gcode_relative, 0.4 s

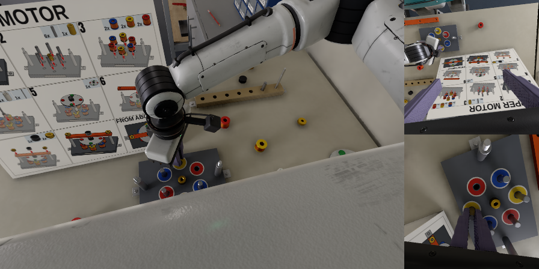R 336 4 47, 1 1 -100, -87 50 0, 11. L 397 190 478, 0 0 -100, 0 100 0, 128. Base. Head -14 60. Camera 134 -15 511, 49 -12 -87, -24 -97 0

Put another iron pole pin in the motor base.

T1 G91 G1 X-0.1 Y-3.7 Z0.0 A0.0 B0.0 C0.0 S0.5
